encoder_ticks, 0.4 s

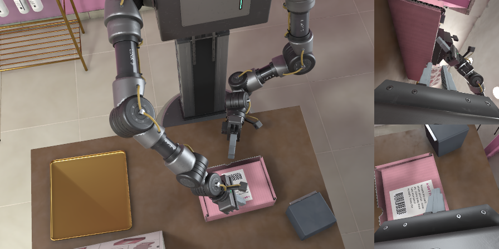R joints 80 10 -124 65 -20 15 -115, 619 -18 895, 11 55 -83, 99 -3 11, 0. L joints 15 11 -94 83 70 -8 -68, 443 -9 895, 94 -34 -1, 0 0 100, 23. Torso joints 866. Base. Camera 1062 -228 2391, -45 5 -89, 19 98 -4
2955,2164,637,2782,1818,2220,741,0,2218,2174,984,2997,2844,1955,1275,23,866,0,0,2048

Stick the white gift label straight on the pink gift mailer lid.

2951,2160,634,2773,1817,2222,740,0,2219,2162,990,2984,2839,1960,1276,52,865,0,0,2048
